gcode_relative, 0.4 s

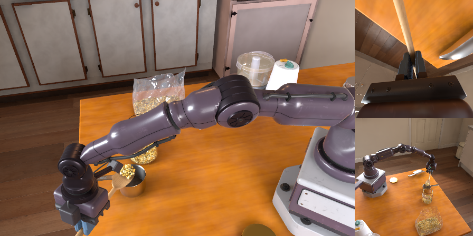R 438 382 93, 2 10 -99, -99 -16 -3, 11. Camera 84 583 664, 41 -67 -62, -86 -52 0

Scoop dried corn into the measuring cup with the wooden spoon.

G91 G1 X1.2 Y-11.5 Z26.8 A13.8 B2.2 C0.2 S0.0
